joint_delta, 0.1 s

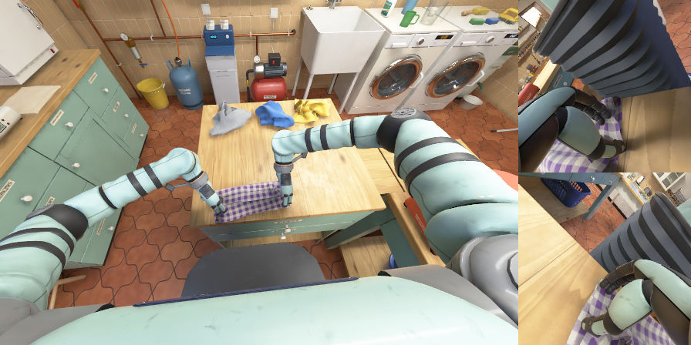R joints 74 37 -98 85 143 -91 -98, 352 -132 837, 0 0 -100, -100 5 0, 47, tips 13 9 105, 18 69 105, 3 69 105. L joints 42 42 -57 95 124 -95 -60, 331 122 834, -4 -3 -100, 73 68 -5, 35, tips 13 -16 105, 18 -63 106, 3 -63 106. Torso joints 311. Base. Head -6 54. Camera 97 -7 1426, 53 -6 -85, -10 -100 1

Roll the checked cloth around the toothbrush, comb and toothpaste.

R497496500494498500498499t500500500i500500500m500500500 L497498500494496501495500t500500500i500500500m500500500
